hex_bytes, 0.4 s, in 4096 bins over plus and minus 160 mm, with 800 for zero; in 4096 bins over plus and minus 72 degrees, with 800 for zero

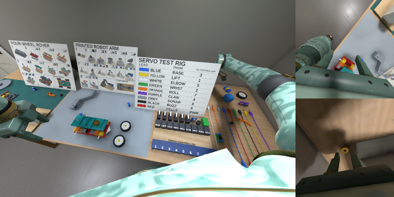R 356 501 510, -30 95 4, -16 0 -99, 32. L -432 390 151, 0 100 0, -27 0 96, 69. Base. Camera 534, 0 78 62, 100 0 0

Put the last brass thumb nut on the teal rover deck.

827805877800800800B4A8008008008008008005FB800800800
